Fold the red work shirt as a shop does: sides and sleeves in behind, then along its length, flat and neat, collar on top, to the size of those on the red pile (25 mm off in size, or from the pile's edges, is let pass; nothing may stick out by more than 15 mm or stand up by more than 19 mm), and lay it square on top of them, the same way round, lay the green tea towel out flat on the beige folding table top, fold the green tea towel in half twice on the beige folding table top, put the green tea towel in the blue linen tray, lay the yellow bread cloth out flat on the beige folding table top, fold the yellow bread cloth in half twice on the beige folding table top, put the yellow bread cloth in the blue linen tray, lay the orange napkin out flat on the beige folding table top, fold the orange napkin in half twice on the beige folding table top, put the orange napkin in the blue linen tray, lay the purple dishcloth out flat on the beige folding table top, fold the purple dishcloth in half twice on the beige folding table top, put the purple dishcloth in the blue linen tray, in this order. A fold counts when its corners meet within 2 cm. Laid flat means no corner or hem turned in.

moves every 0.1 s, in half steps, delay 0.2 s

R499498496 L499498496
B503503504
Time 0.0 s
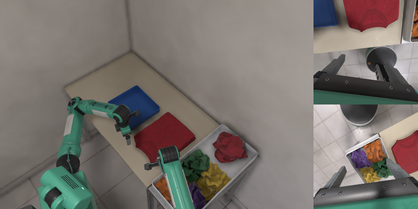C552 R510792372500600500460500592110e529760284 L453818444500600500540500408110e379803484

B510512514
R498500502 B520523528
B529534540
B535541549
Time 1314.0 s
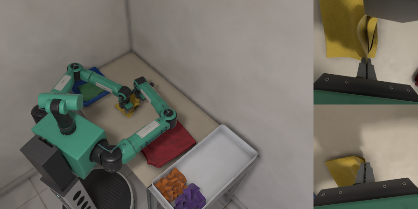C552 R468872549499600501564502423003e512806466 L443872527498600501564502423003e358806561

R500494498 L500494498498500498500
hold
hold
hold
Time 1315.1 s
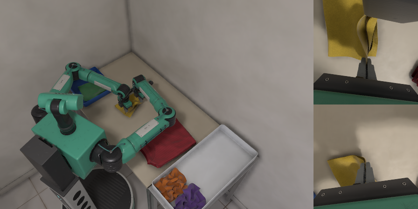C552 R468870549500600500564500423003e512805467 L442871527499600500564500423003e357806561

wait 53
L500500498
R500500498 L500504500
R500500500 L500512500
R500502500 L498518500
R498502500 L498522502
R498502500 L501524504
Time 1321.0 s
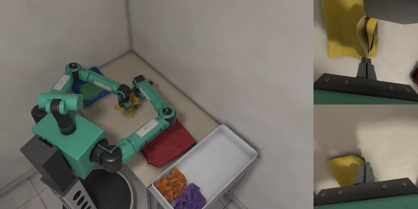C552 R468871549500600500564500423003e512805467 L443872527499600499564500423003e357806561

R500502500 L501526504
R500504500 L500526502
L500524500
R500502498 L500522500
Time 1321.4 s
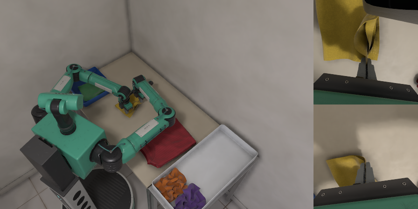C552 R468872549500600500564500423003e511806467 L443877528499600499564500423003e357809561

L498516498
R500502498 L498516498
hold
L498516498
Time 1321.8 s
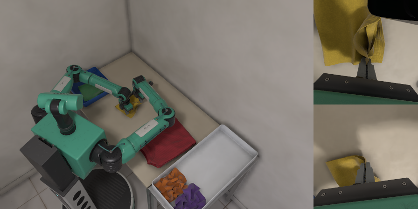C552 R468872549500600500564500423003e511806467 L443880528500600500564500423003e357811560

L498516498
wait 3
R502498502
hold
hold
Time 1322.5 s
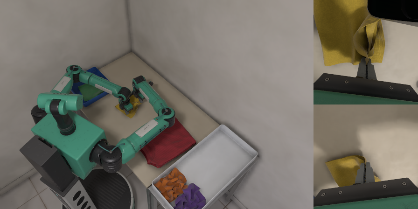C552 R468873549500600500564500423003e511806468 L443880529500600500564500423003e357811560

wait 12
L498512498
L498508498
L498506498
L498504498
R500496498
L498504498
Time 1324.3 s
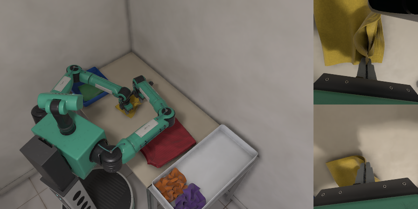C552 R468873549500600500564500423003e511806468 L443880529499600500564500423003e357811561

hold
L498502498
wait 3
L499504496500500500515
L501504494500500500509
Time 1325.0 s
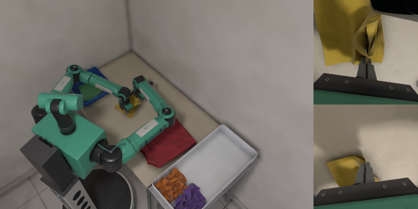C552 R468872549500600500564500423003e511806468 L443880529499600500564500423003e357811561

L505500491500500500505
L505496491
L505498491502500500507
L505498491
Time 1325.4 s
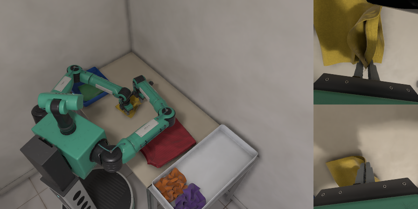C552 R468872550500600500564500423003e511806468 L443880528499600499564500423019e358811560

L505500491500500500508
L505500493
L505504493500500500507
L505504491
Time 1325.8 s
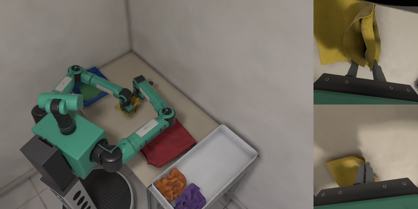C552 R468872549500600500564500423003e511806467 L445881526499600500564500423034e360811560

L505504491500500500508
L505504491
L505504491500500500507
L505504491
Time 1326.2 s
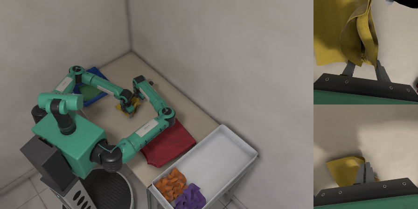C552 R468872549500600500564500423003e511806468 L446882525499600500564500423049e361812559

L503504494
L501502496
hold
hold
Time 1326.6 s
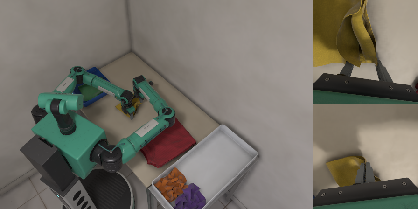C552 R468872549500600500564500423003e511806468 L447882524499600500564500423056e362812559

hold
R500502498
R500506500
R502512500
R504516499
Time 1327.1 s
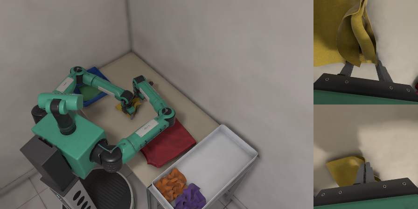C552 R468873549500600500564500423003e511807468 L447882524499600500564501424056e363812559

R504520499
R504522497
R504522497
R504518497
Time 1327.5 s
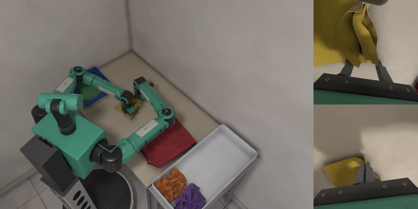C552 R469877550500600500564500423003e511809468 L447882524499600500564501424056e363812559

R502514498
R502510498
hold
hold
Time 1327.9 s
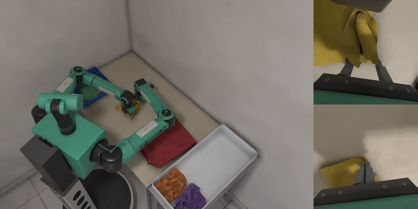C552 R470880550500600500564500423003e511810467 L447882524499600500564501424056e363812559

hold
R500500498500500500521
hold
hold
hold
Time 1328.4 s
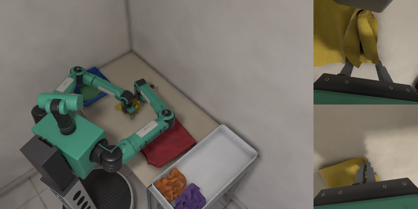C552 R470881550500600500564500423016e511811467 L447882524499600500564501424056e363812559

hold
hold
hold
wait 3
R498498498
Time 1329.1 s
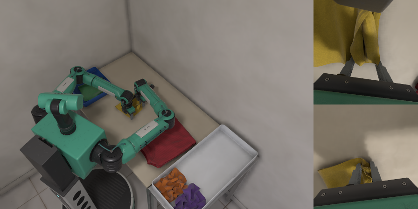C552 R470881550500600500564500423024e511811467 L447882524499600500564501424056e363812559

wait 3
R499496496500500500504 L499498496
R501496494500500500516 L499494496
R505496489 L501490496
R508494487500500500506 L503488494
R512494482 L508488487
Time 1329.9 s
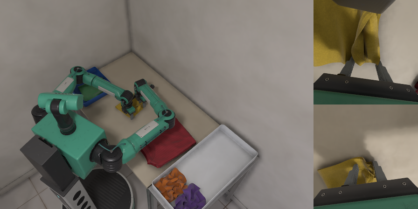C552 R470881549500600500564500423040e511811467 L447882523499600500564500423056e363812559

R515494480500500500504 L512488482
R517494477 L513490480
R517494477 L513492478
R517496477 L515494478
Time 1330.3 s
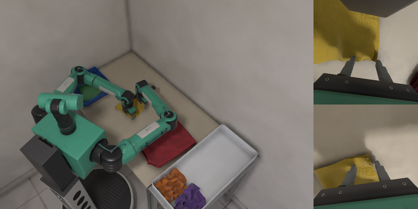C552 R473880545500600500564500423050e514810464 L449880521499600500564500423056e365811558

R515494478 L515494478
R513492478 L513492480
R512490482 L510490483
R510486485 L508486485
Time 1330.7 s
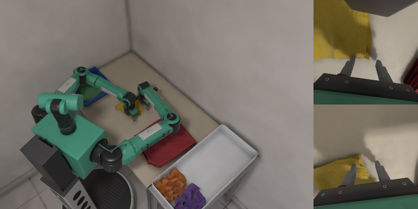C552 R476879541500600500564500423050e518809460 L452879517499600500564500423056e369811557

R509482489 L507480489
R505478493 L503476494
R501474494 L499474494
R501472496 L497472496
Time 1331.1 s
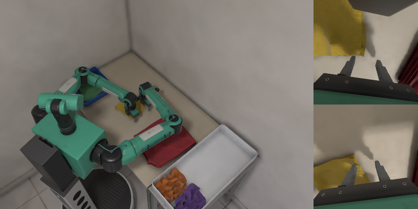C552 R479876538500600500564500423050e520808456 L454876514499600500564500424056e372810556

R501474496 L497470496
R500476498 L500474498
R500478498 L500478498
R500484498 L498484498
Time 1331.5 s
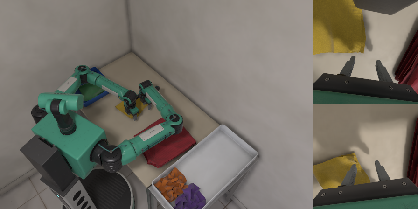C552 R479871538500600500564500423050e522805455 L454869513499600500564500423056e372807556

R500490498 L495488497
hold
hold
hold
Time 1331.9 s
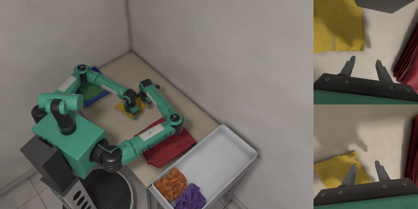C552 R480868538500600500564500423050e522804455 L454867513499600500564500423056e372806556

R491498505 L495498505500498500503
R484498512500498500497 L488498514500496498495
R471498526500494500507 L473496526500494498500
R459498540500492500497 L459496538500492500495
R445498554500490498500 L448496547500492500500
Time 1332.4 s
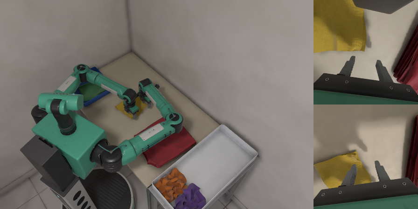C552 R478868539500600500565500424047e521804457 L453867514500600500565500424051e371805557

R438498563500490498500 L441498558500490498496
R435502567502490500500 L438502563500488498500
R434506565502490500500 L438508563500490500500
R436512563 L441514558
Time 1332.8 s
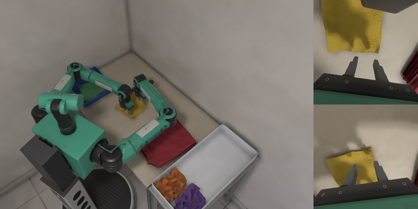C552 R468869550501600499570499428044e511805468 L444867524500600500570499428042e358805561

R438514561502498500503 L443516558502498500500
R445516554 L451518553
R453516543502500500495 L459520542
R467512527 L472516528
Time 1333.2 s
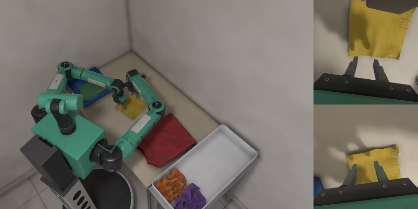C552 R455871564501600499573499432047e495807481 L431869538501600500573499432042e342806563

R482508515 L482508517
R495502505 L493500507
hold
R500496498
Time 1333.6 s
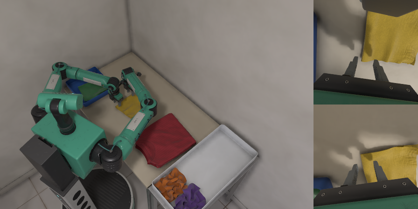C552 R447874571501600499573499432042e485808486 L424873545501600500573499432042e333807563

hold
hold
hold
hold
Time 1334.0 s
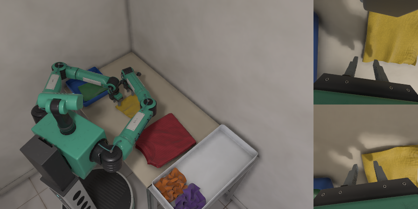C552 R447874571501600500573499432042e484808486 L424873545501600500573499432042e333807563

hold
R501498496 L503498495
R503498495 L503496495
L504496497
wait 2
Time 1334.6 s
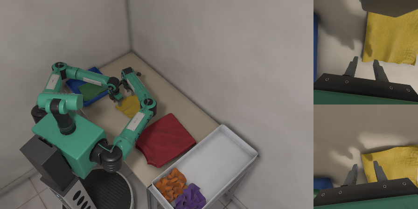C552 R447874571501600500573499432042e485808486 L425873545501600500573499432042e334807563

hold
R500502498 L500502498
R500506498 L502508498498500500500
R502514498498500498500 L504516497498500498500
R502520500 L506522497497500496500
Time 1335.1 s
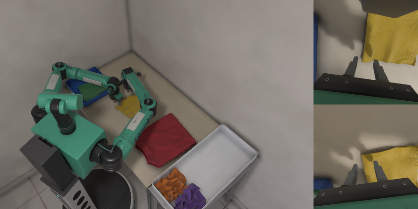C552 R447875571501600500573499432042e484809486 L425874545501600500573499432042e334807563

R500522500498500498500 L504526497497500496500
R502522498497500496500 L504524499497500496500
R502516498 L504518497
R502510498 L502512498498500498500
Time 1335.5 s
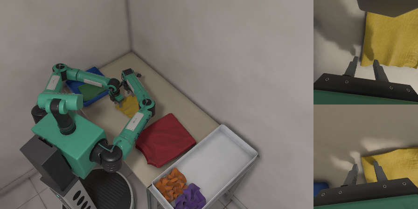C552 R447879572502600498573497432042e482811487 L426878545503600498573496432042e333810563

L501506496
R500500498 L502500498
R500498498
hold
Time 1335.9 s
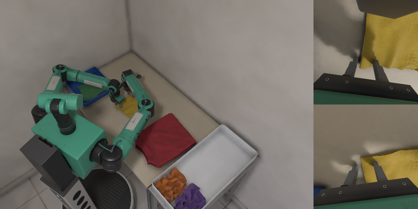C552 R448881572503600497573496432042e481812488 L426881545504600496573494432042e333812563

hold
R502502498 L500504498
R502508498 L500508498
R501512496 L501512496
R499512496 L501510496
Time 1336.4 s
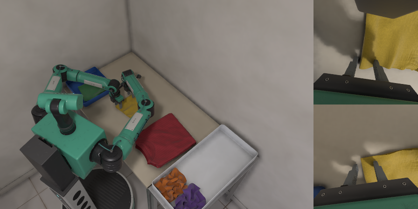C552 R448882572503600497573496432042e481812488 L426882545504600496573494432042e333812563

R501514496 L502512498
L500514498
R499512496
hold
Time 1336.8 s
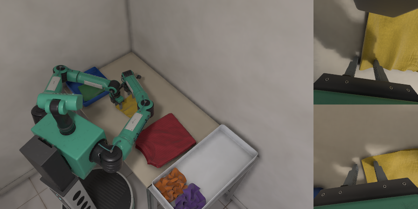C552 R448883572504600498573496432042e480813488 L426883545504600497573494432042e333813563

L500512500
hold
hold
L500510500
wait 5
R499512496498498502500 L500510500502502502500
R501512496499498504496 L500510498502502502496
L502510498
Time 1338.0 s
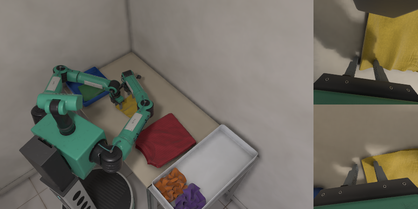C552 R448883572504600498573496432042e480813488 L426883545504600496573495432042e334813563

R503512494500500502494 L501512496500500502496
R503512494500500500500 L501512496
R503512494500500500496 L501512496500500500497
R505512493 L503510494
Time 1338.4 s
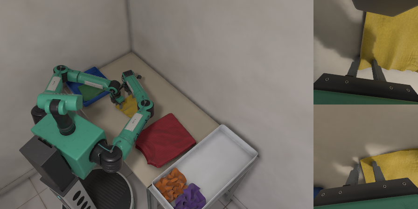C552 R448883571503600497573496432035e481813488 L427883545504600497573495432034e334813563

R505512493500500502496 L503510495500500500496
R505512491 L503512494
R505512491498500500496 L503512494498500500495
hold
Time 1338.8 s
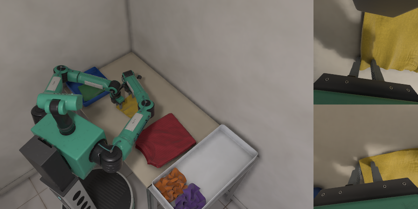C552 R449883571503600497573496432026e482813487 L427883544505600496573494432027e334814563

R505512493498500500497 L503510494498500500495
R507512491 L503510494
R507512493498500500496 L505512493498500500495
R507512491498500498500 L503512494498500498500
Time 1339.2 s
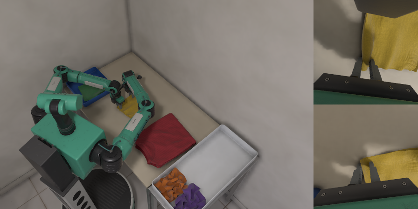C552 R449883570504600496573495432019e482813487 L428883544506600495573492432020e335814563

R505512493498500498495 L503512492498500498495
R507512491498500498500 L503510492498500498500
R507512491496500499495 L503510492498500500494
R507512491495500497500 L503510494
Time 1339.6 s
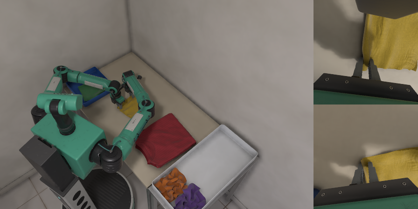C552 R450883570505600495574493433014e482812487 L429883543508599494573490432015e334814562

R507512493495500497495 L503510494498502502493
R507512493 L503512492
R507510493 L503510492
hold
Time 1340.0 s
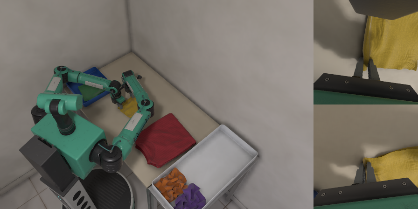C552 R450883569507599493574490433007e481812488 L429883543508599493572490432013e335815562

L501512494
R505512495 L499512494500500500500
hold
hold
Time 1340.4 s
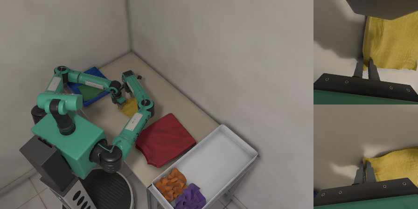C552 R451883569507599493574490433007e481812487 L430883542508599493572489432013e335815562

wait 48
R503508495 L499510496
R503504495 L499506496
R503494495 L499500496
R503484495 L499492494
R504472497500502500495 L499480494500500502500
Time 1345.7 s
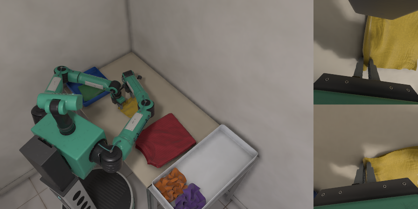C552 R451883568507599492573490433006e481812487 L430883542508599493572489432013e335815562

R501464496 L499472494
R499462496502500502500 L499466496502500502500
R499462496505500503500 L499466496503500504500
R502462498507500505500 L500466498505500505500
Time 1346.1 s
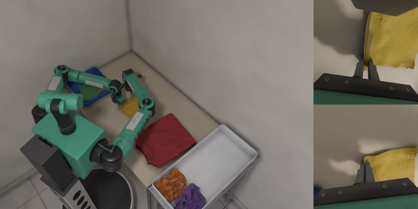C552 R451878568507599492573489432003e483809487 L430879542507599493572490432012e335813563

R502464498507500505500 L501466496505500507500
R502464498505500505500 L501466496505500507500
R500464498505502505500 L499466496505500507500
R500468498505502503500 L498470498505500505500
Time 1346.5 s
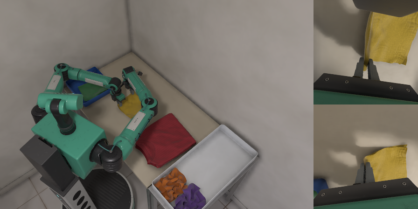C552 R451871568504600496573494432003e487806485 L430873542504600496573494432012e337809563

R502474498505500503500 L500474498503500506500
R502482498 L502482498
R502488498502500502500 L502488498502500502500
R500494498
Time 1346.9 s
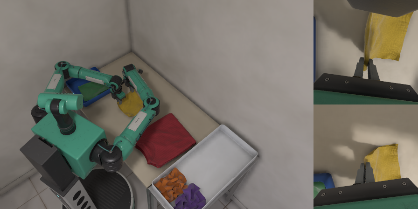C552 R451864568501600499573498432003e489803484 L430866542500600499573500432012e339805563

hold
hold
hold
hold
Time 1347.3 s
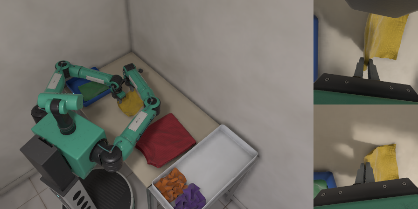C552 R451863568500600499573499432003e490802484 L430865542499600500573501432012e340804563

hold
hold
L497500496
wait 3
R501492496 L501490496
R501484496 L501482494
R505468493 L503468492
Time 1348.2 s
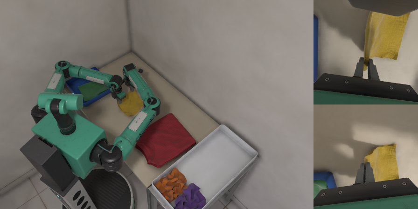C552 R451863568500600499573499432003e490802484 L429865542499600500573501432012e340804564

R509456489 L505456489
R512446486 L507444489
R516440484 L508438487
R516436484 L510436486
